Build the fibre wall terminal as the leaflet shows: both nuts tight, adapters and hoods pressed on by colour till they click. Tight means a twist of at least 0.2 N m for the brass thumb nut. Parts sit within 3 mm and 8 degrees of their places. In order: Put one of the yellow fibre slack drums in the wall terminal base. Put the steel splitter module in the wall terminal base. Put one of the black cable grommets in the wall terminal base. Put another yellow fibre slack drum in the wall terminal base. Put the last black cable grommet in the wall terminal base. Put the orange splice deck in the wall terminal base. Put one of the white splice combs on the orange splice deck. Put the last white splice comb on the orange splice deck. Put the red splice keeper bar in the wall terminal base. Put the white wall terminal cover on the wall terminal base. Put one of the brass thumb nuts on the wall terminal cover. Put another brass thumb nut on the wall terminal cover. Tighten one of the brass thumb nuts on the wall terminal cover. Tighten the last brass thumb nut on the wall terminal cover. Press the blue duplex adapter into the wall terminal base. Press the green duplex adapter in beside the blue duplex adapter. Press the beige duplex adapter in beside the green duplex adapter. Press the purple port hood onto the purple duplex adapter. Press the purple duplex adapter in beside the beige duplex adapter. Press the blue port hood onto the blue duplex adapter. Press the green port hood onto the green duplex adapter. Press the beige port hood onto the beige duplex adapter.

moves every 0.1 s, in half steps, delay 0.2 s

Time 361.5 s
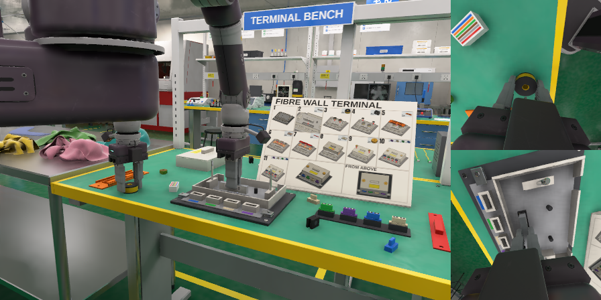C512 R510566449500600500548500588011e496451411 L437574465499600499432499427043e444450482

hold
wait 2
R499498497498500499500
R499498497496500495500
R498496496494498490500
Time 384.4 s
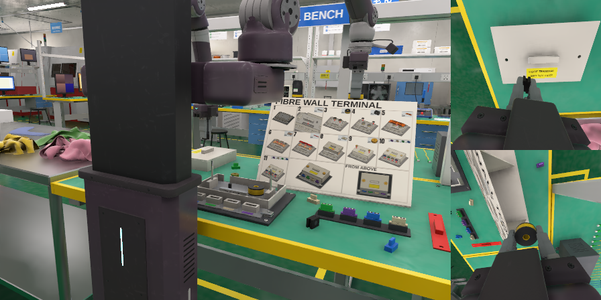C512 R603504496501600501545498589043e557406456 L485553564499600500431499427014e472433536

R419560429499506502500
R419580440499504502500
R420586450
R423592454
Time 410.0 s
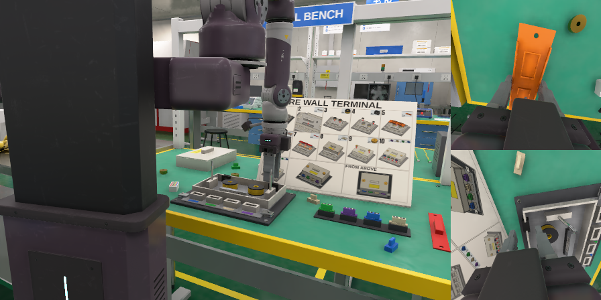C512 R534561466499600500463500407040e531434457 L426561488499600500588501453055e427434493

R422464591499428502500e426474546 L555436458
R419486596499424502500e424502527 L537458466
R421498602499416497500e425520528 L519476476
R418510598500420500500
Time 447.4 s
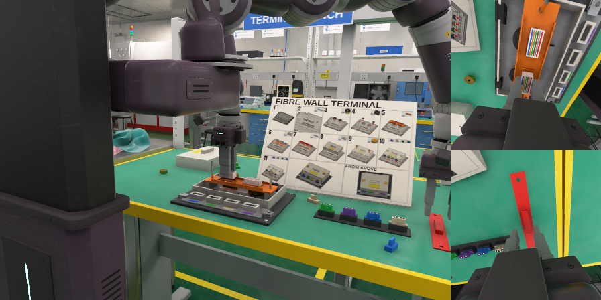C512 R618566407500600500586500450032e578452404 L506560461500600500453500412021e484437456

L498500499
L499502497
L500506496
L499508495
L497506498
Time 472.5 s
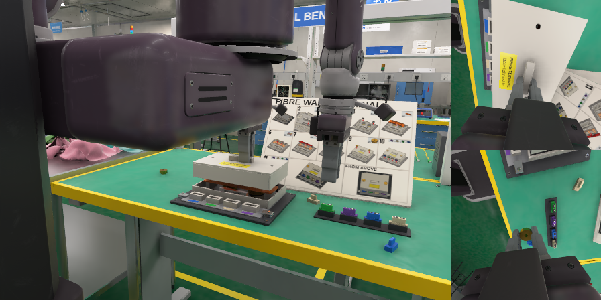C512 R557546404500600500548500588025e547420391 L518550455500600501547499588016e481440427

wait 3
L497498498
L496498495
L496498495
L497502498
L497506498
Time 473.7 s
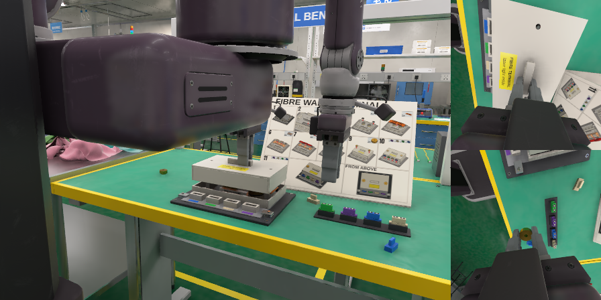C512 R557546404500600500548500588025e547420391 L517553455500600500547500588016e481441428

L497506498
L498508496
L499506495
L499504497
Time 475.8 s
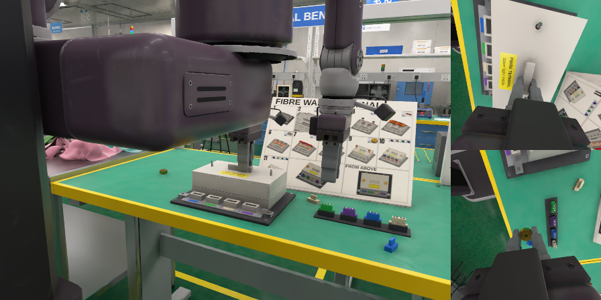C512 R557546404500600500548500588025e547421391 L518556454500600501547500588016e482444428

L498496499
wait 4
L498498499500500500516
hold
hold
hold
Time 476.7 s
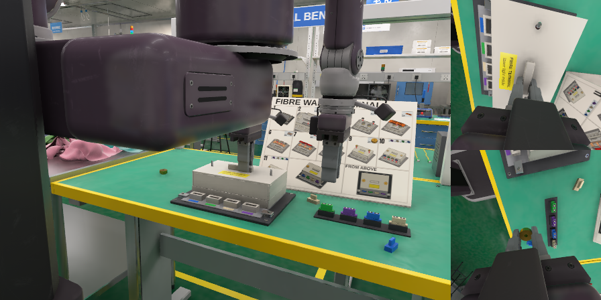C512 R557546404500600500548500588025e547420391 L518556455500600501547500588032e482444428

hold
hold
R486498515500486500500 L494480499500500500514
R475498538500468500500 L483462506
R462498568500446500500 L451464536500496500500
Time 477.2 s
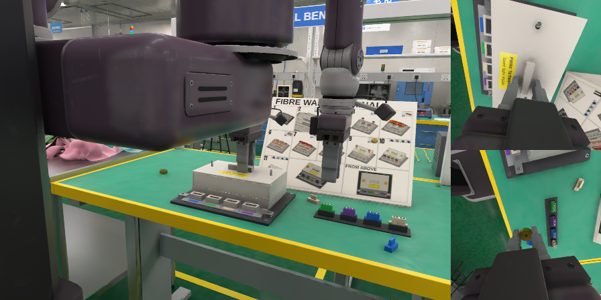C512 R556546405500600500544500590025e546421392 L518555454499600501547500588032e482443428

R449496593501428498500 L420476564500490500500
R443496611501418498500 L406486576500488500500
R441500614502418501500 L402496579500488500500
R442500605502422501500 L402508579500488500500
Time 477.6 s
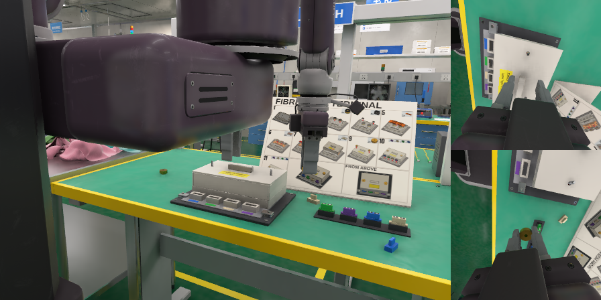C512 R546546424501600499495501600025e535423401 L503549466500600501542499591046e472437435

R445500593503432502500 L403516580502488501500
R458508566503458502500 L404522575502488501500
R476518539502482501500 L401528572501488503500
R491516518 L400538573502488501500
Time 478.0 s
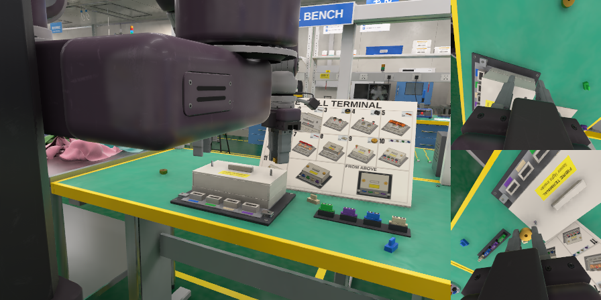C512 R536546443501600500451501587025e526428407 L484552481500600500535500594046e463438444

R498510503 L404544575502490501500
R499506497 L407542575502490501500
L414536570502490501500
L430532554
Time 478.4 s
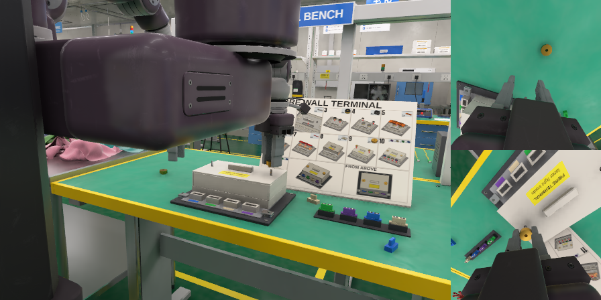C512 R534550446500600500448500585025e524433410 L461561500500600500526500597046e446451456

L452526534
L476518516
L495510504
hold
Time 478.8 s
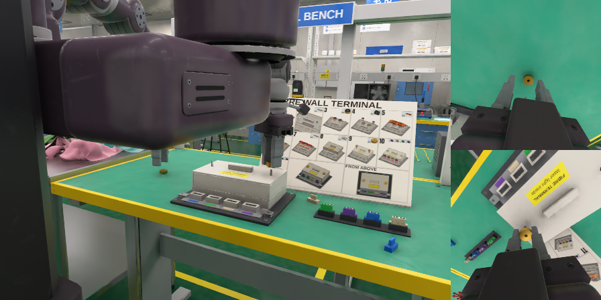C512 R534550446500600500448500585025e524433410 L449567508500600500523500597046e439460460

hold
hold
hold
hold
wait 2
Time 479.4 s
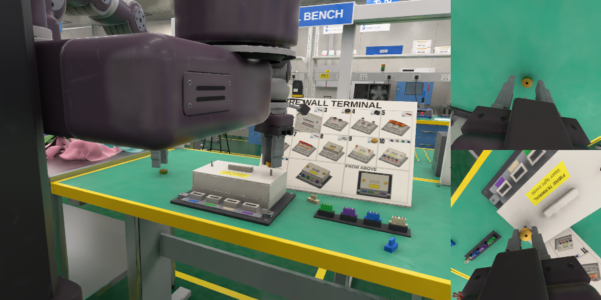C512 R534550446500600500448500585025e524433410 L449568509500600500524500597046e439461460

R502496497 L502498497
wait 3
R499500497
R500504496
R500506496
R502508497
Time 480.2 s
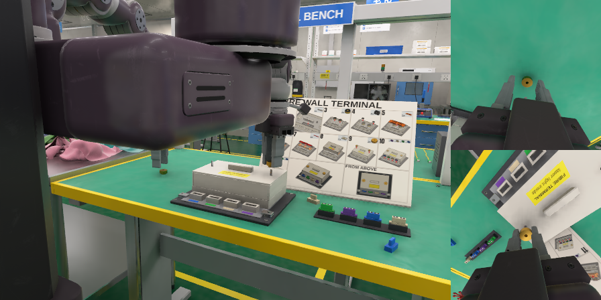C512 R534550446500600500448500585025e524433410 L450568508500600500524500597046e439461460

R501510498
R499510497
R498510496
R499508497
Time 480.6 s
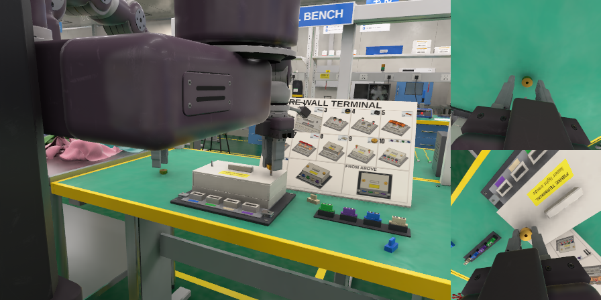C512 R534552446500600500448500585025e525435411 L450568508500600500523500597046e439461460

R501506498
R501506498
R498508499
R499508497
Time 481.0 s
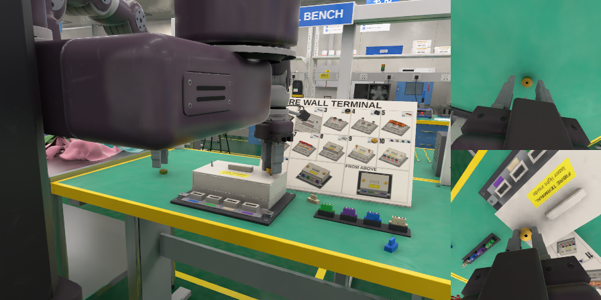C512 R534554446500600500448500585025e525437412 L450568509500600500524500597046e439461460

R499510497
hold
R501500498
hold
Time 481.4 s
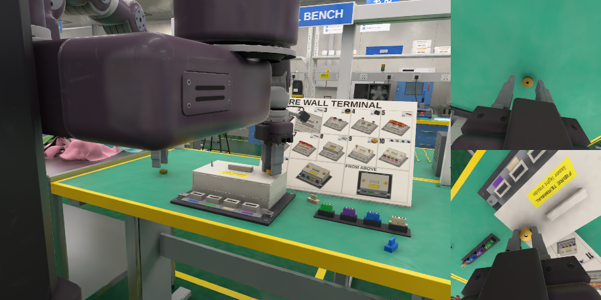C512 R534555446500600500448500585025e525437412 L450568508500600500524500597046e439461460

hold
hold
hold
hold
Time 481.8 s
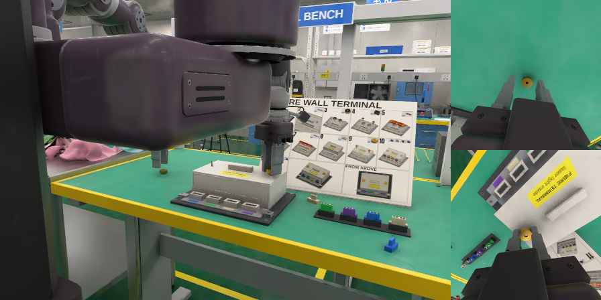C512 R534555446500600500448500585025e525437412 L450568508500600500523500597046e439461460

R499500497 L509514501
L517528503
L513528501
L504524498
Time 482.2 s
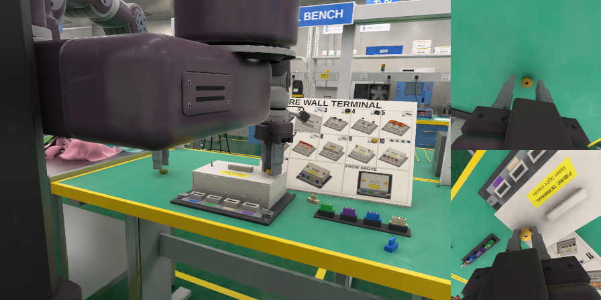C512 R534555446500600500448500585025e525437412 L451571509500600500523500597046e440465460

L499512497
L499502497
hold
hold
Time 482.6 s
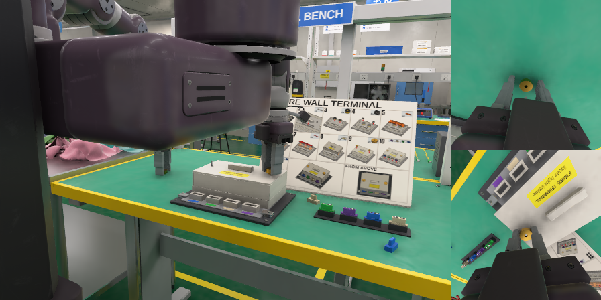C512 R534555446500600500448500585025e525437412 L452575509500600500523500597046e440469460

L501498498500500500460
L501498498500500500460
L499496497500500500460
L499496497500500500490
L499498497500500500490
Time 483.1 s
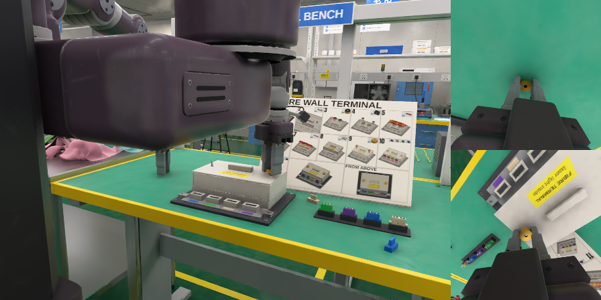C512 R534555446500600500448500585025e525437412 L452575509500600500523500597025e440469460

L499498497500500500490
hold
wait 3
L498476499
L501456494502498501500
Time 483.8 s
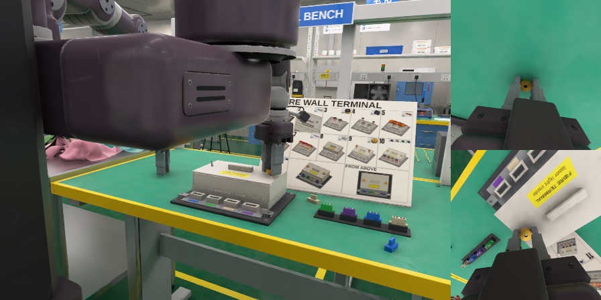C512 R534555446500600500448500585025e525437412 L452575509500600500523500597024e440469460

L524444472500484500500
L550440448500470500500
L570446430499462502500
L580456420497458501500
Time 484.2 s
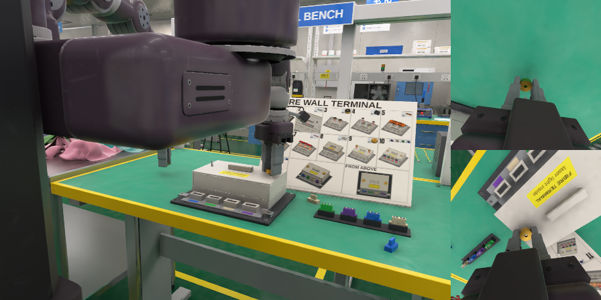C512 R534555446500600500448500585025e525437412 L457564504500600501512499599024e444455458

L585458416498454499500
L583456415498454499500
L581456415498454499500
L578458416498454499500
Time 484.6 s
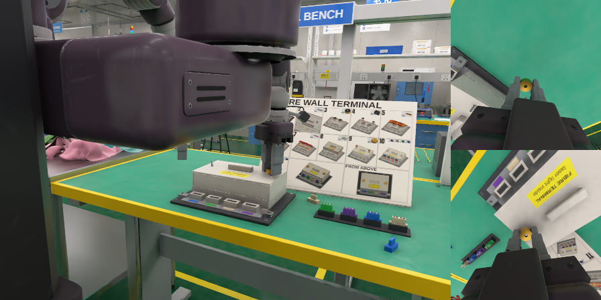C512 R534555446500600500448500585025e525437412 L475555487499600501479499598024e456442449

L573464420498458499500
L567474426497466501500
L550494448497480501500
L530512469498492499500
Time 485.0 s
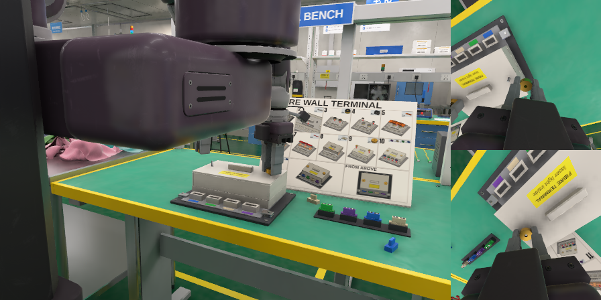C512 R534555446500600500448500585025e525437412 L491547470499600501450499587024e466433438

L513516487
L505510496
L501504498
hold
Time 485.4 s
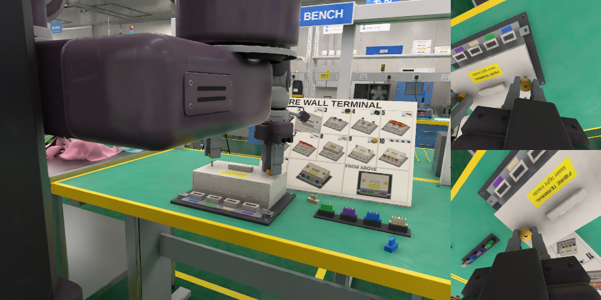C512 R534555446500600500448500585025e525437412 L495550467499600500447500585024e469436436

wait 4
L497502498
L497504498
L499506497
L499508497
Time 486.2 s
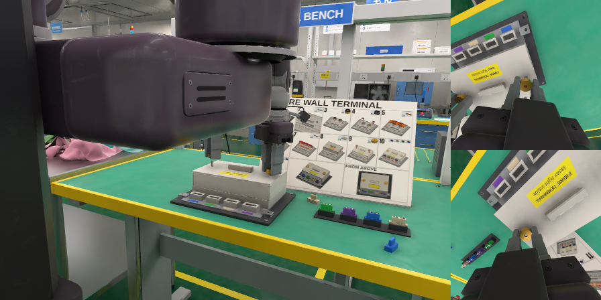C512 R534555446500600500448500585025e525437412 L495551466499600500447500585024e469436437

L498510499
L498510499
L498510499
L498508499
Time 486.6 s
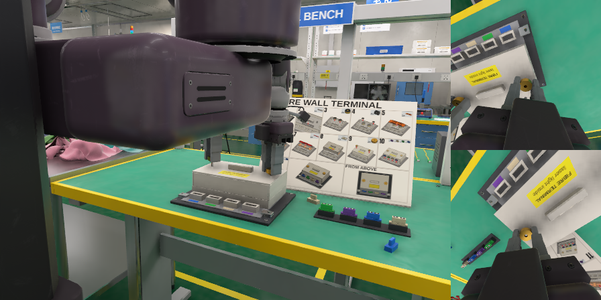C512 R534555446500600500448500585025e525437412 L495553466499600500447500585024e470438437

L498508499
L498506499
hold
hold
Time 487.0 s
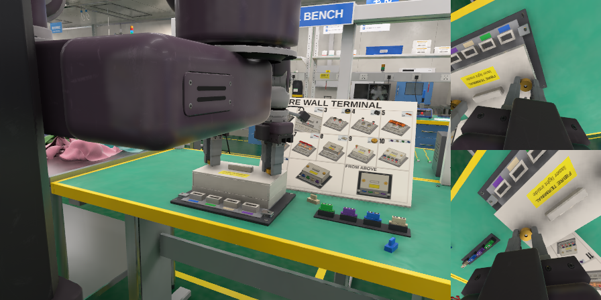C512 R534555446500600500448500585025e525437412 L495555467499600500447500585024e470440438

L500498500
hold
hold
hold
L499498497
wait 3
R501500498500544500507 L499502497500546500508
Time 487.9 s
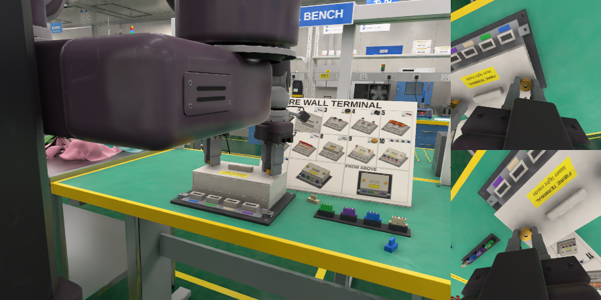C512 R534555446500600500448500585025e525437412 L495555467499600500447500585024e470439438

R502500497500590500500 L499506497500590500500
R502500497500606500500 L499506497500606500500
R502500497500608500500 L499506497500608500500
R502500497500608500500 L499504497500608500500
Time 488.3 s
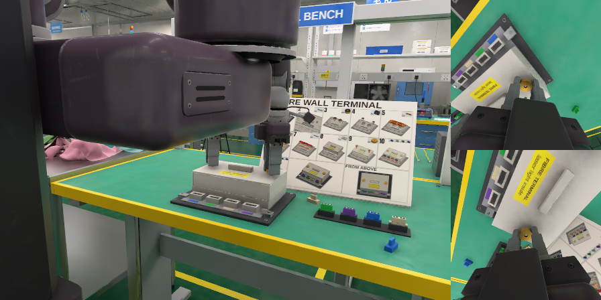C512 R534555446500600500498500600026e525437412 L495555467499600501498499600025e470440437

R501500494500608500500 L498504499500608500500
R501502494500606500500 L498504499500606500500
R500502493498606499500 L499502497500606500500
R499500495498606499500 L499502497500608500500
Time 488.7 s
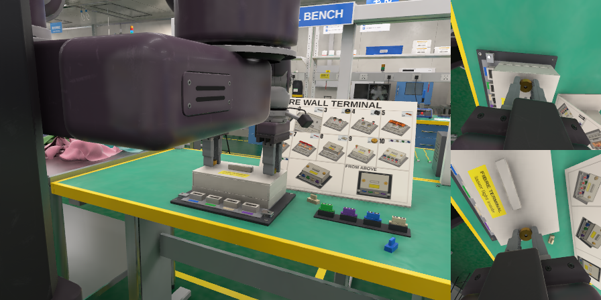C512 R534555445500600501564500577026e525437412 L495556467500600501564499577025e470440437

R498500496500608500500 L499502497500608500500
R497500498500608500500 L499502497500608500500
R498500499500606500500 L499502497502606501500
R498500499502606501500 L499502497502608501500
